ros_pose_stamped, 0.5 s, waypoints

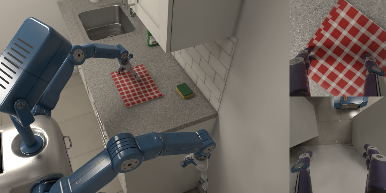R 659 -225 1015, 0 0 -100, 0 100 0, 126, tips 0 -75 146, 12 74 147, -12 74 147. L 637 575 930, 22 18 -96, 56 -83 -3, 126, tips 0 75 146, 12 -74 147, -12 -73 147. Camera 253 -686 2095, 25 65 -72, 93 -38 -2
right_pose: {position: {x: 0.6589, y: -0.2251, z: 1.0146}, orientation: {x: 0.000, y: -1.000, z: 0.000, w: 0.001}}
right_gripper: {position: 0.1261}
right_thumb: {thumb_x: 0.0000, thumb_y: -0.0749, thumb_z: 0.1456}
right_index: {index_x: 0.0115, index_y: 0.0736, index_z: 0.1467}
right_middle: {middle_x: -0.0115, middle_y: 0.0736, middle_z: 0.1467}
left_pose: {position: {x: 0.6372, y: 0.5753, z: 0.9301}, orientation: {x: -0.946, y: -0.289, z: -0.136, w: 0.056}}
left_gripper: {position: 0.1261}
left_thumb: {thumb_x: 0.0000, thumb_y: 0.0750, thumb_z: 0.1456}
left_index: {index_x: 0.0115, index_y: -0.0742, index_z: 0.1467}
left_middle: {middle_x: -0.0115, middle_y: -0.0735, middle_z: 0.1467}

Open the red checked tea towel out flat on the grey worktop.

right_pose: {position: {x: 0.6594, y: -0.2247, z: 1.0145}, orientation: {x: 0.000, y: -1.000, z: 0.000, w: 0.000}}
left_pose: {position: {x: 0.6383, y: 0.5790, z: 0.9409}, orientation: {x: -0.954, y: -0.260, z: -0.135, w: 0.060}}
left_gripper: {position: 0.1257}
left_thumb: {thumb_x: 0.0000, thumb_y: 0.0739, thumb_z: 0.1464}
left_index: {index_x: 0.0115, index_y: -0.0741, index_z: 0.1467}
left_middle: {middle_x: -0.0115, middle_y: -0.0743, middle_z: 0.1469}
